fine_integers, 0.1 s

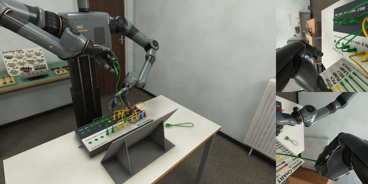R 460 -60 492, 67 31 -67, -42 91 0, 1, tips 17 36 124, 24 49 124, 6 57 125, -14 42 56. L 408 9 204, 70 -26 -67, 35 94 1, 96, tips 17 12 122, 29 -104 124, 6 -107 124, -13 -40 66. Base. Camera 1104 -448 763, -68 57 -46, 63 77 2
45988,-5986,49219,-4957,22640,2136,51,1744,3565,12355,2364,4877,12366,560,5656,12515,-1352,4240,5636,40764,942,20367,4132,22733,-1753,9600,1670,1233,12204,2886,-10411,12416,560,-10664,12442,-1312,-4029,6631,0,0,0

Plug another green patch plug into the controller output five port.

45985,-6009,49221,-4956,22638,2139,0,1743,4414,12046,2398,4779,12307,560,4984,12223,-1350,4243,5627,42591,126,20160,3961,22697,-1312,8194,1670,133,12304,2786,-9311,12416,560,-9464,12442,-1316,-4044,6641,-5,0,-3
